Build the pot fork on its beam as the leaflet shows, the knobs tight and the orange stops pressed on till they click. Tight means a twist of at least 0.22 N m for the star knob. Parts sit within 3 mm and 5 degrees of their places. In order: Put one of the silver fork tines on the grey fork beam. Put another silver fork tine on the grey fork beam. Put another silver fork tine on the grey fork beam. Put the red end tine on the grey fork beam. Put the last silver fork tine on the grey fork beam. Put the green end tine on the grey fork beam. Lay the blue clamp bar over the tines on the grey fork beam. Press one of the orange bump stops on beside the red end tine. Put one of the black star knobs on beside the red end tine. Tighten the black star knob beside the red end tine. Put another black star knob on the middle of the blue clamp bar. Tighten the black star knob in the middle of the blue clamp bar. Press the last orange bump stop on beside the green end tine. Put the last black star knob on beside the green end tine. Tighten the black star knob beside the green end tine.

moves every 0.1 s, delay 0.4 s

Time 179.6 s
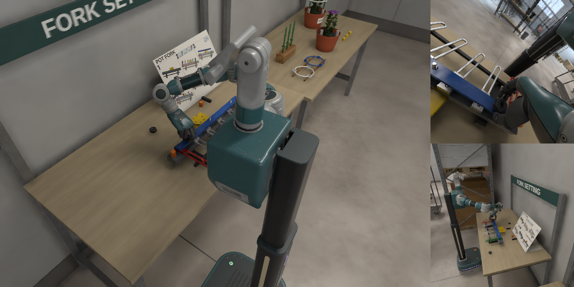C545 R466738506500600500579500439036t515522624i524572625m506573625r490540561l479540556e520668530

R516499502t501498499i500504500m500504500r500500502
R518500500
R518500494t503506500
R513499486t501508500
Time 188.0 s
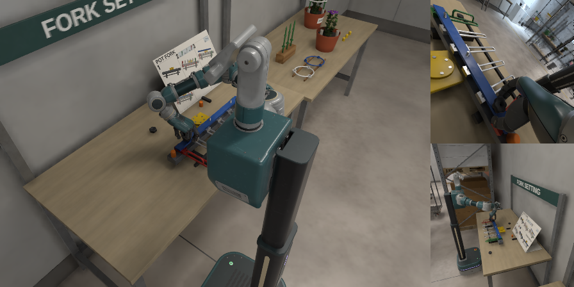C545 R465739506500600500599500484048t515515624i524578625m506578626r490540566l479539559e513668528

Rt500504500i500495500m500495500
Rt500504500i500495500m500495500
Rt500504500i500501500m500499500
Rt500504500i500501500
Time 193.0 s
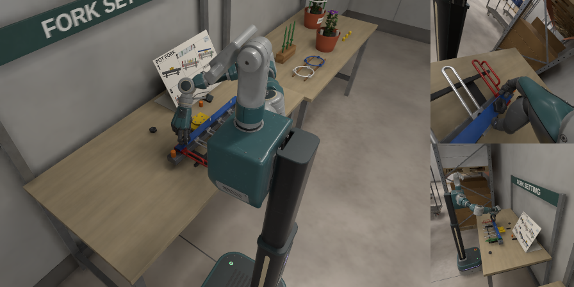C545 R466740506500600500475500403053t514512624i524580625m506581625r490541561l479540556e545667532

Rr500501501
R501498499r500501501
R500488499r500500501
R499479499500501500500r500500501
R493483504500505500500
R486494510500510500500
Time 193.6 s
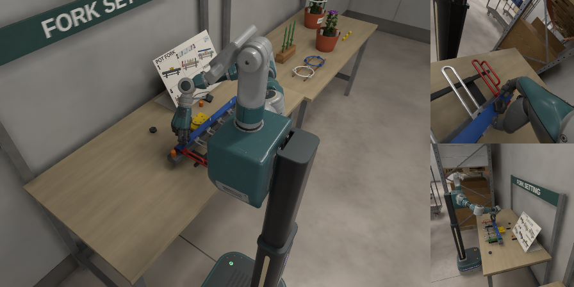C545 R466739506500600500475500403052t515513624i524580625m506580625r490540565l478539559e545667532

R475506519500518500500
R466513527500525500500
R458517535500531500500e478506500
R453519539501534500500
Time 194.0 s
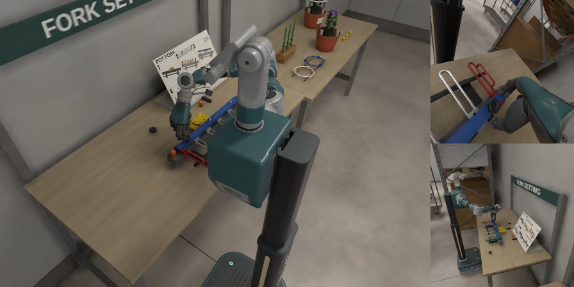C545 R464733507500600500470500404052t515513624i524580625m506580625r490540566l478539559e546665532

R451519540501536501500
R452519539501536501500
R456518537501533501500
R461516533501529501500e466505494
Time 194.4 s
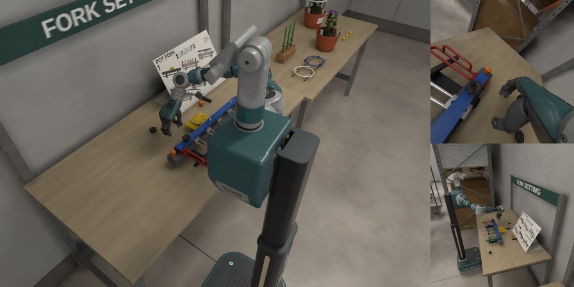C545 R448739520501600499437500423052t515513624i523580625m506580625r490540566l478539559e539667532

R471512525501522501500e472503494
R480507516502516501500e481503495
R491504507
R497500501501503500500
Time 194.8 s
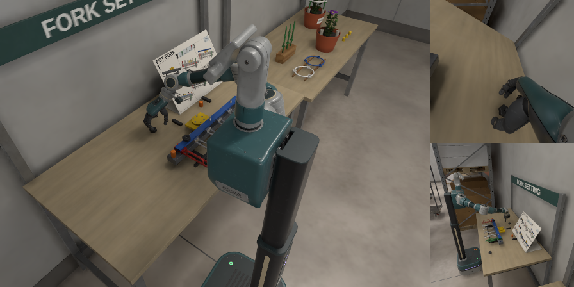C545 R429748537500600499408500462052t515513624i523580625m506580625r490540566l478539559e526672531

hold
hold
hold
hold
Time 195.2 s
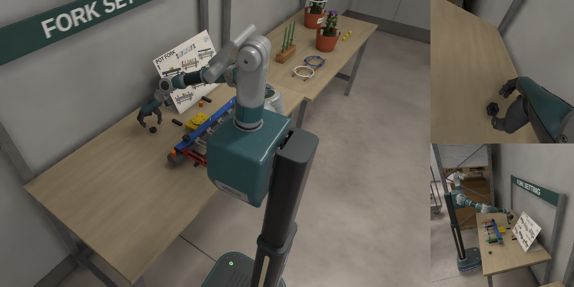C545 R421751543500600499402500480052t515513624i523580625m506580625r490540566l478539559e518672529

hold
R500499498
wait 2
R501499499500509500500
R501500499501518500500
R502504499501519500500
R502509498500516501500
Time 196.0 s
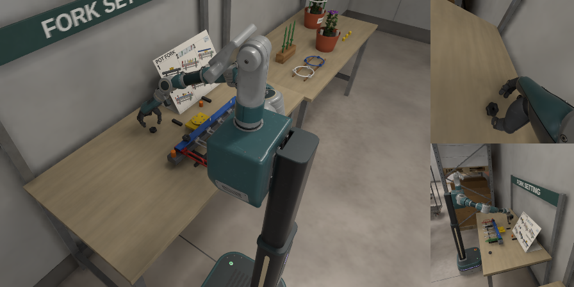C545 R421751543500600500402500481052t515513624i523580625m506580625r490540566l478539559e518672529

R501516498500510500500
R500520498
R500518498e493510496
R501513499t500503500i500497500m500497500e495508497
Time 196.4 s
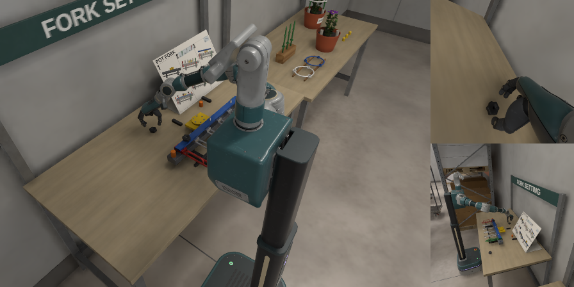C545 R422752543500600500400500502052t515513624i523580625m506580625r490540566l478539559e519668530

R501506498t500505500i500495500m500495500
R501502498
Rt500504500i500495500m500495500
Rt500504500i500495500m500495500
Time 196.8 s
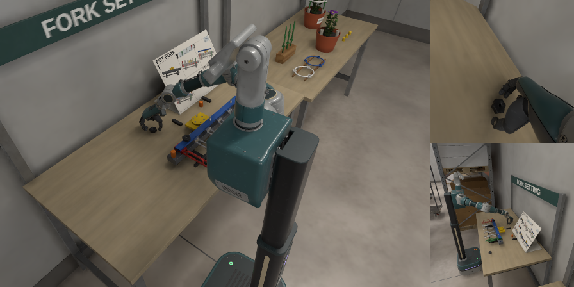C545 R421760543500600500400500508052t515513624i523580625m506580625r490540566l478539559e516671529

R501499498m500495500
Rt500504500i500496500m500495500
Ri500496500m500495500
Rt500504500i500496500m500495500
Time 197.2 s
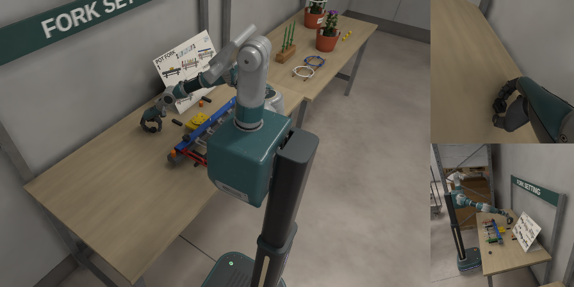C545 R421761543500600500400500508041t515518624i523574625m506574625r490540566l478539559e516671528

Ri500496500m500495500
Rt500499500i500495500m499500500
Rt500502500i500499500m500499500
Rt501508499i500498500m500497499r500500499l501500499
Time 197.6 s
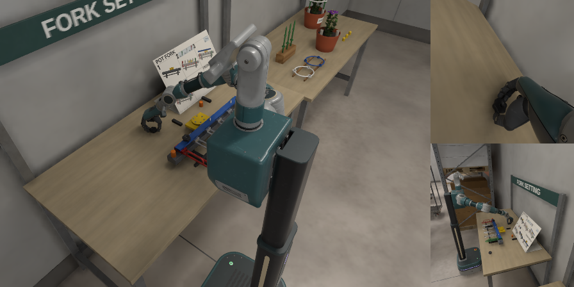C545 R422761543500600500400500508031t515522624i523569625m506568625r490540566l478539559e516671528

Rt501515497i499496499m500494498r500500497l501500497
Rt501515496i499494498m500493497
Rt501515497i499492498m500491497r500500497
Rr500500497l500500498
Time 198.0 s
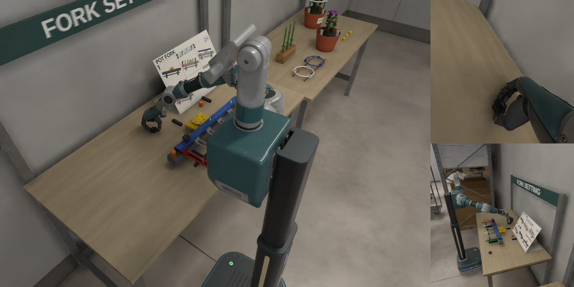C545 R422761543500600500400500508030t515521624i524567626m506567625r490540566l478539559e516671528

R500498498l500500498
R500491498r500500497l500501498
R501484498r500500497l501501498
R501478498
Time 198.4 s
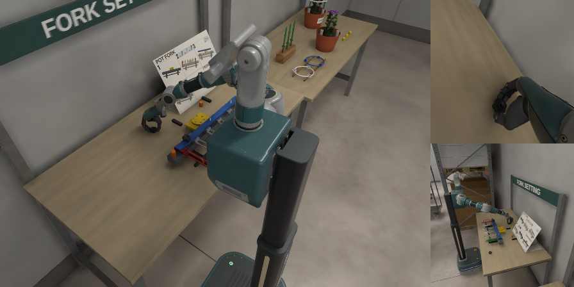C545 R422761543500600500400500508027t515524624i523566625m507566625r490540563l479539556e516671528

R501478498r500501498l500501498
R501485498
hold
Rr499501499l500501498
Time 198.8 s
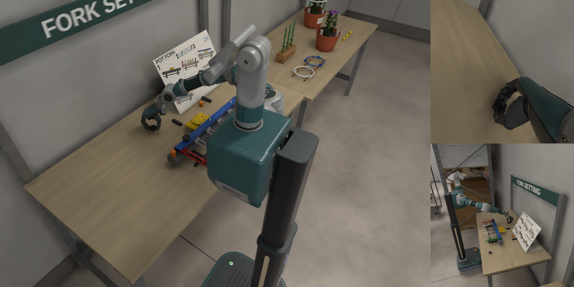C545 R422757543500600500400500508027t515523624i524566625m507566625r491540559l479540554e517670529

hold
R502499498500499500500
R509496498500493500500r500501499
R520493497500485500500
R532489497500475500500
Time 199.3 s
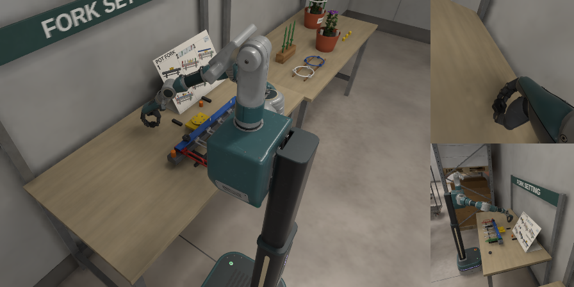C545 R422752543500600500400500508027t515523624i524566625m507565625r490541557l479541552e518667530

R541485496500467500500e533507503
R546482496500462501500e529502503
R548481495500460501500
R549482494499459500500
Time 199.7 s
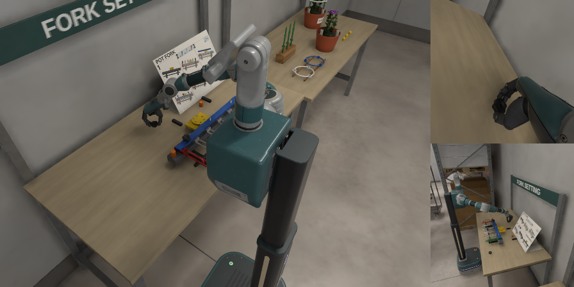C545 R425751543500600500400500498027t515523624i524566625m507566625r490542556l478542551e523668531

R549482494499459499500
R549482495500460499500
R550482495500460499500
R550482495500459499500e509490501
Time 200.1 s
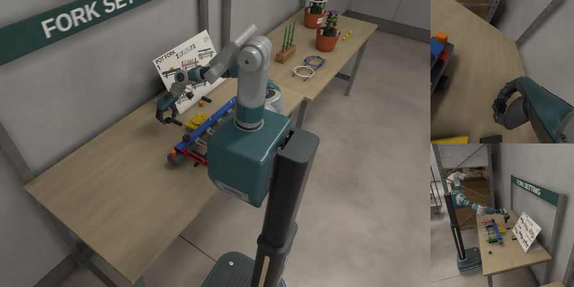C545 R444744542499600501414500448027t515523624i524566625m507565625r490542556l478542550e536669532

R549483495500459498500
R548484495500460498500
R545486496500462498500t502516496r500501500
R536492497500468498500
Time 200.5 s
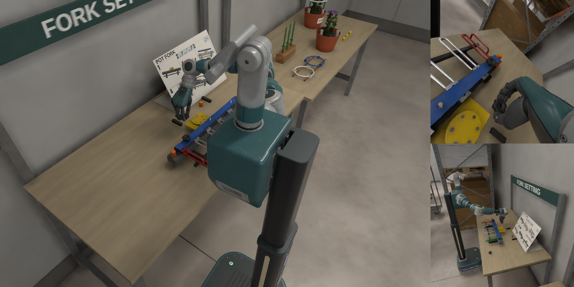C545 R465737541498600501458500409027t515523624i524566625m507565625r490542556l478542550e544667532

R526498498500475498500
R514506498500485499500
R505510499500493499500
R501507499
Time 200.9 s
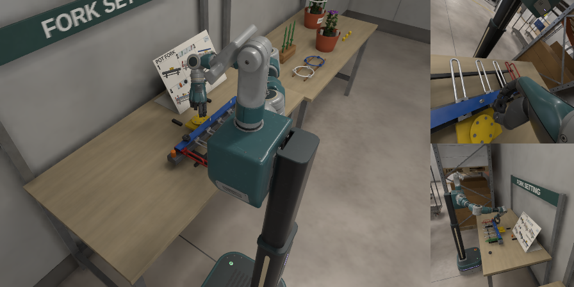C545 R485731539498600500514501401027t515523624i524566625m507565625r490542556l478542550e550663532

hold
hold
R501503498
R500505499
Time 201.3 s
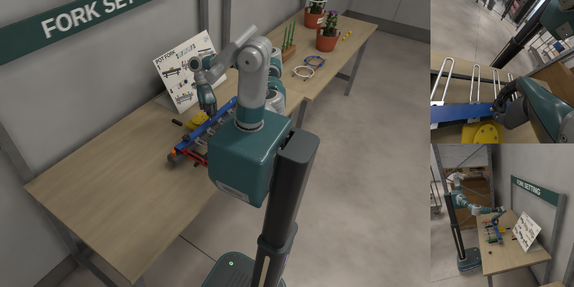C545 R492732539499600500538500408027t515524624i524566626m507566625r490543556l478542550e551664532

R500504499
hold
hold
hold
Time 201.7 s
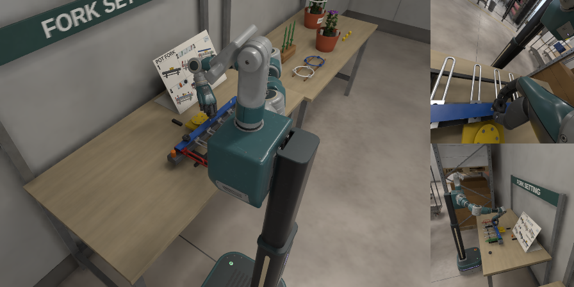C545 R492733539500600500539500408027t515524624i524566626m507566625r490543556l478542550e550664532

R500499499501501500500
R500500499
R500503499
R500505499
R500504498
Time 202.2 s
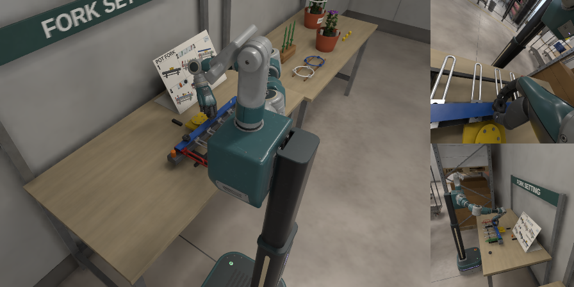C545 R492735539500600500539500408027t515524624i524566626m507566625r490543556l478542550e550664532

hold
hold
hold
R501503499
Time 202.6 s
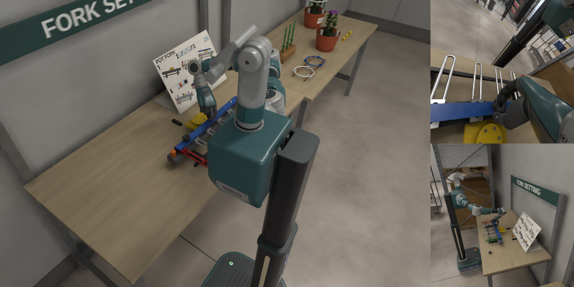C545 R491736539500600500538500407027t515524624i524566626m507566625r490543556l478542550e550665532

R501506499m499493498
Re496498501
R500501499t501511497i500495498m499494498
Rt500504499i500498499m500498499
Rt500499500i500501500m501500500
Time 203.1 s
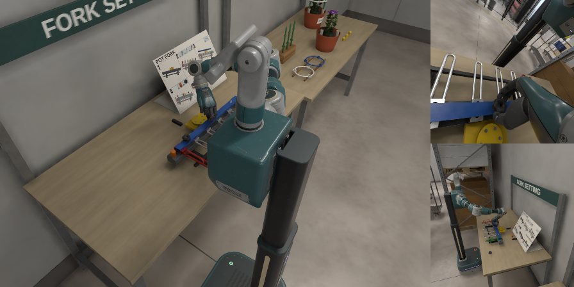C545 R492737539500600501538501407027t515524624i524566626m507566625r490543556l478542550e550665532

Rt500499500m501501500
Rt500498500i500502500m500502500
Rt500497500i500502500m500502500
Ri500502500m500502500
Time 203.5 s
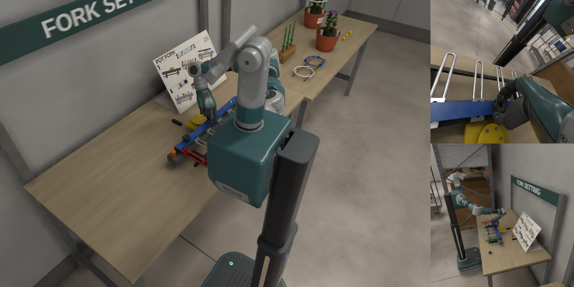C545 R491738539500600500538500407028t515523624i524567625m506566626r490543556l478542550e549665532

Rt500499500
Rt500501500i500502500m500503500r500499502l500499501
Rt500502500r500498504l501498505
Rr500499503l500498504
Rr500499506l501498504
Rr500499505l500499504
R501499497t500497500i500503500m500502500
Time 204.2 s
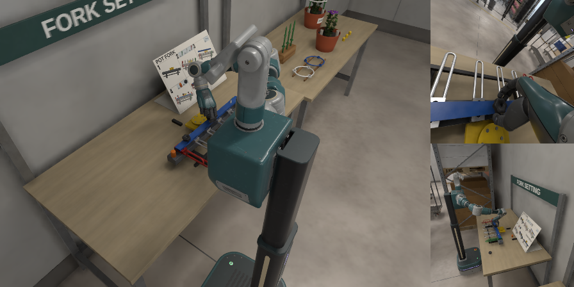C545 R491738539500600501538501407035t515520624i524571626m507570626r490543557l478542551e549665532

R502499494t500495500i500505500m500505500r500500502l500500503
R504499491t500498500i500502500m500502500r500500502
R505498489t500494500i500506500m499506500
R506498489t500492500i500507500m499507500
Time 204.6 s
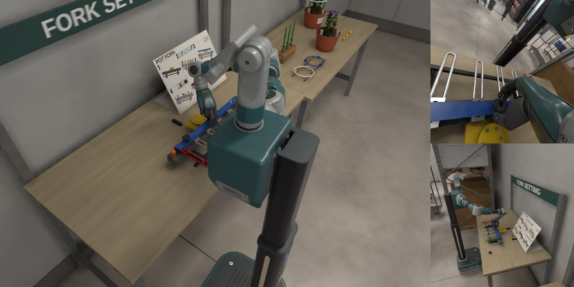C545 R491738539500600501538501407035t515522624i524572626m507572626r490540563l479539556e549665532

R511499492t500495500i500507500
R516499494
R516500491t502503500
R513500486t503507500
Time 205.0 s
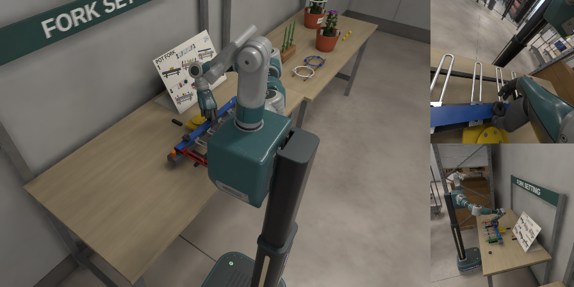C545 R493738537500600501538501407048t515513624i524576626m507576626r490540566l479539559e551664532

R505500482t502510501
R497500481t499512500
R489500484t496512500
R483500489t493509500
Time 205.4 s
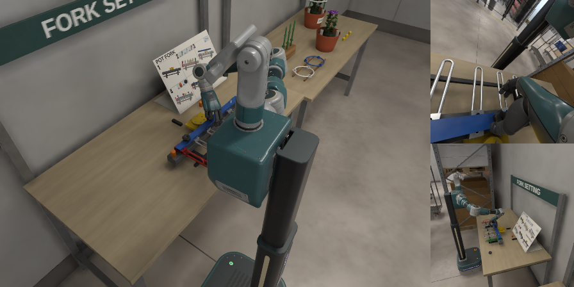C545 R498738534500600501538501407066t514502624i524583626m506582626r490540566l479539559e557663531

R479500497t490503500
R480500505t489497500
R487501513500499500500t491491500
R495501517t495488500
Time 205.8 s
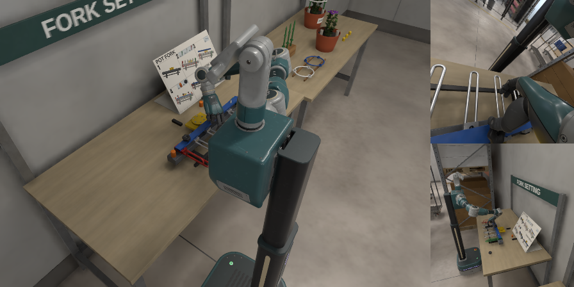C545 R499738528500600501537501407054t523513624i524583626m506582626r490540566l479539559e558664530

R504501517t500487500
R511500513t503489501
R517500507t506491501
R519500500t509496501
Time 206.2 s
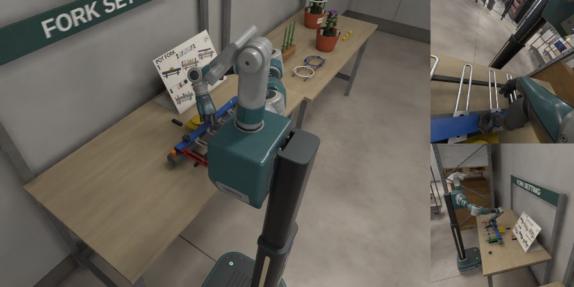C545 R491738529500600501538500407046t511521624i524583626m506582626r490540566l479539559e552665531

R517500492t510501501
R513499486t509506501
R505499482t506509501
R497499481t502512500
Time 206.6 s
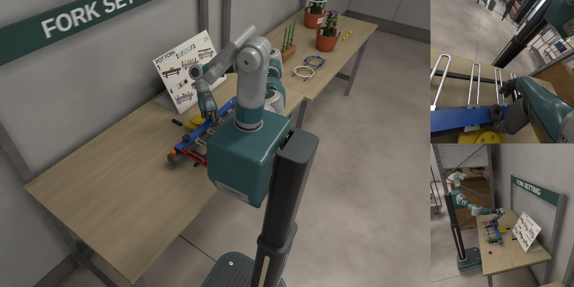C545 R494739535500600500538500408062t506506624i524583626m506582626r490540566l479539559e553665531

R489500483t499512500e492499502
R484500488t494511500
R481500497t492506500
R481500505t490499500
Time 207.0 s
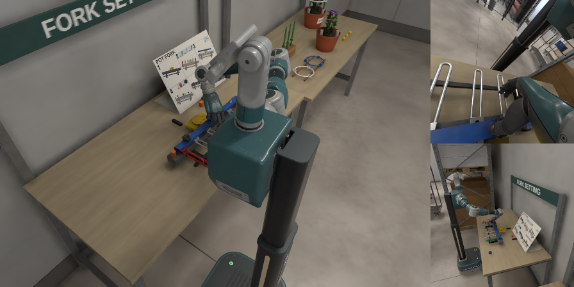C545 R499739531500600501538501407066t520501624i524583626m506582626r490540566l479539559e559664530

R485501513t488492500
R492501518t489486501
R502502519t493481501
R511501515t499482501
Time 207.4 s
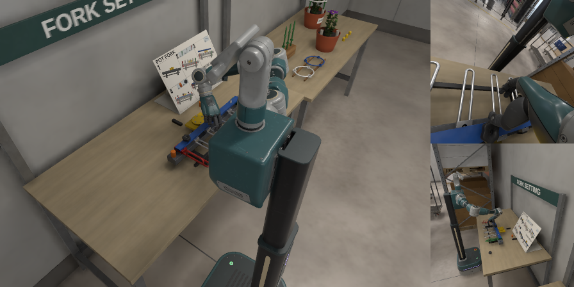C545 R495738527501600501537501407046t525522624i524583626m506582626r490540566l479539559e555664531

R517500508t504486501
R519499500t507492501
R517499492t509498501
R513499486t509504501
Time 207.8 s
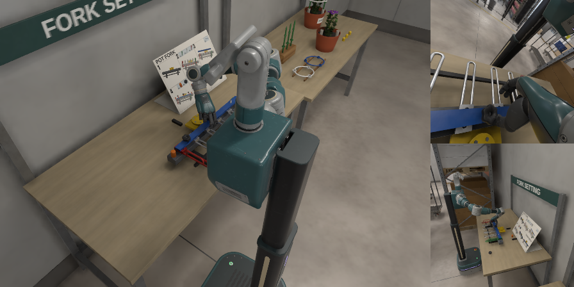C545 R491739533500600500538500408051t507517623i524583626m506582626r490540566l479539559e550665532

R505500482t507509501
R498500480t504512500
R490499483t499514500
R483499488t494514500
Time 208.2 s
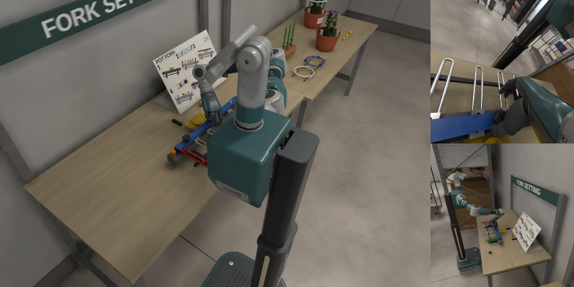C545 R498739534500600501538501408069t510499624i524583626m506582626r490540566l479539559e556664531

R479500496t492509500
R479501504t490502500
R485501513t487493501
R493502518t487487501e489498502
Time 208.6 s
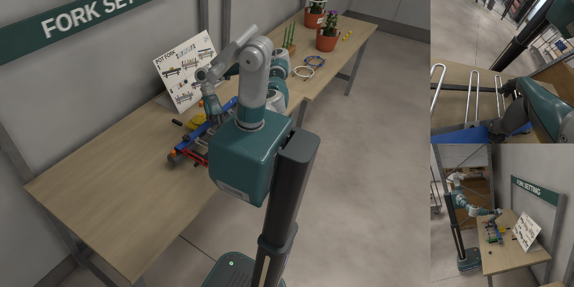C545 R499739529501600501537501407061t526506624i524583626m506582626r490540566l479539559e558664530

R503502519t492482501
R511501516t498482501
R517499508t503486501
R519499500t507492501
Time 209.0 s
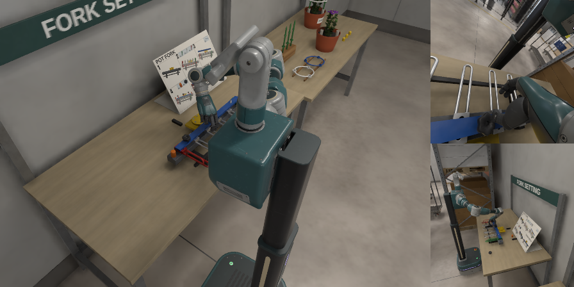C545 R491738528500600501538500407041t517527622i524583626m506582626r490540566l479539559e552666531

R516499492t510498501
R512499486t510504501
R505500482t508508501
R499500480t504511501
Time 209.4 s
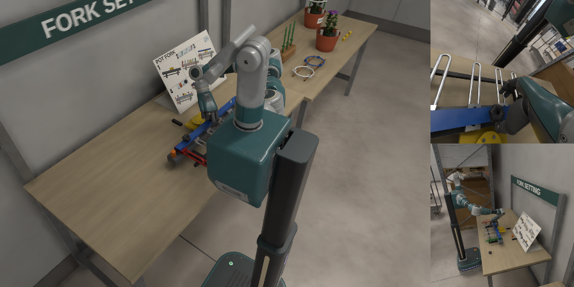C545 R494739535500600500538500408062t505506623i524583626m506582626r490540566l479539559e553664531

R490500483t499513500
R484500488t494514500
R480500496t489511500
R479500504t486503500
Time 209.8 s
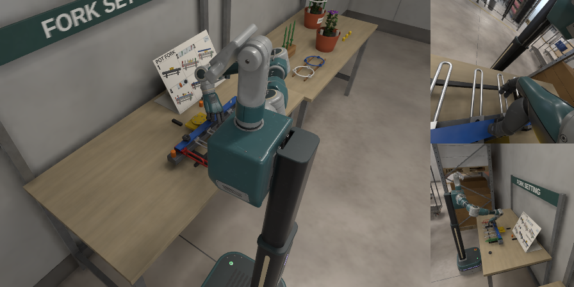C545 R499739532500600501538501407069t519499624i524583626m506582626r490540566l479539559e558664530

R484501512t487494501
R492502518t488487501
R502502519t494483501
R511501516t499483500
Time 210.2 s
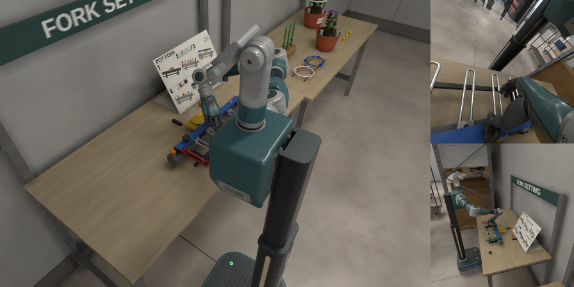C545 R496739527501600501537501407047t526520623i524583626m506582626r490540566l479539559e555664531

R517499508t504487500
R519498500t507493500
R517499492t509498501
R514500487t509503501
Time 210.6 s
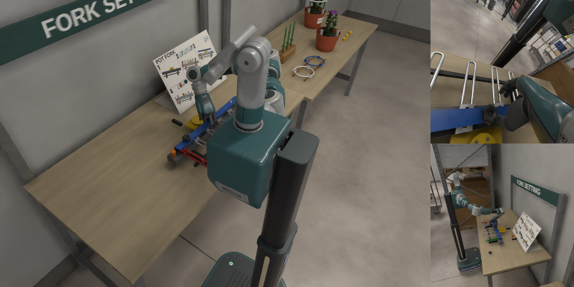C545 R491739533500600500538500408050t507517624i524583626m506582626r490540566l479539559e550665531

R514499489t507507501
R513499496t504510501
R503499510t501510500
R490500522t498505500e482501504
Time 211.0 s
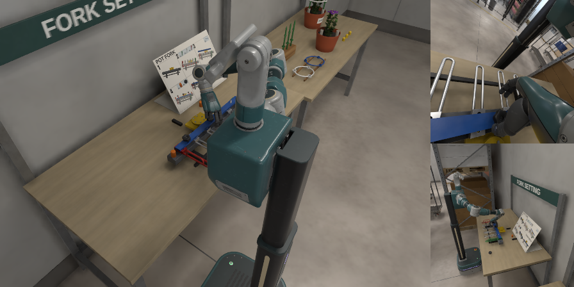C545 R498740535500600501538501407067t511501624i524583626m506582626r490540566l479539559e556665531

R476500519e471502506
R469499508t498500500
R479498501
R493498499
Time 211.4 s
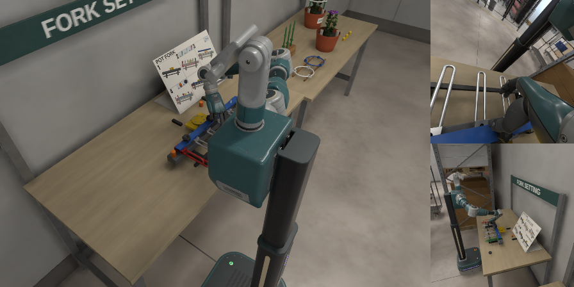C545 R502739534500600501538501407059t518509625i524583626m506583626r490540566l479539559e560664530

hold
hold
hold
hold
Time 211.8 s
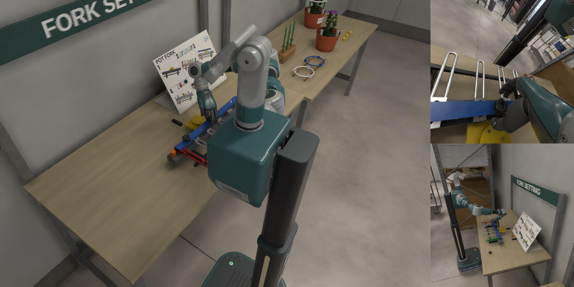C545 R491739540500600500538500408057t515511624i524583626m506583626r490540566l479539559e549665532

hold
R500500499
hold
hold
